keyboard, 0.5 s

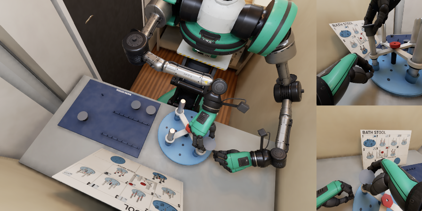R 196 596 143, 31 86 -40, -79 1 -61, 26, tips 15 25 124, 25 67 125, 7 65 125, -10 43 56, -22 42 51. L 277 722 129, -43 83 35, 87 28 40, 0, tips 16 -45 123, 23 -51 125, 6 -48 124, -10 -43 56, -22 -42 51. Base. Camera 804, 2 89 45, 100 -2 0

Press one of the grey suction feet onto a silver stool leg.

R> r10 w1 x15 thumb 0 -2 1 middle 0 1 0
